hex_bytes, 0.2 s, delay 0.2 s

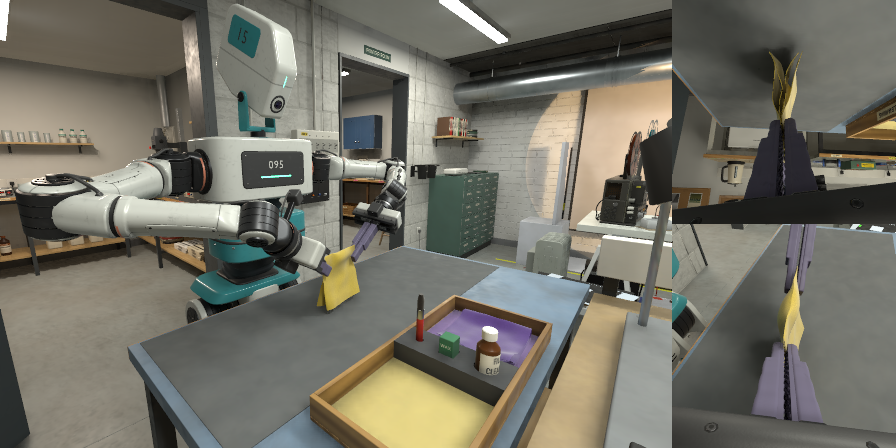R -30 251 702, 37 57 74, 83 15 -53, 3. L 41 250 804, -51 57 -64, 83 15 -54, 3. Base. Camera 364, 0 20 98, 100 1 0

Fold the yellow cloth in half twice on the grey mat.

7D670582E821831917F9882874781D8F3812779F8B800800800
